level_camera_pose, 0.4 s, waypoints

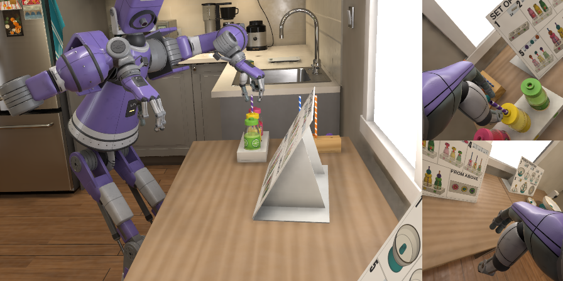R -190 322 1293, 0 100 1, 65 1 -76, 67, tips 15 6 125, 24 88 126, 7 88 125, -10 40 66. L 128 348 1684, 0 100 0, -90 0 44, 16, tips 15 -25 124, 15 -69 126, 6 -43 73, -10 -40 66. Base. Camera 548, -2 28 96, 100 6 0
R452580573500600501565501424067t500500500i500500500m500500500r500500500 L532587671500600500410500544016t500500500i500500500m500500500r500500500 B500500500

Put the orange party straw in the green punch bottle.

L532584671500600500410500544016i500501500m500500501
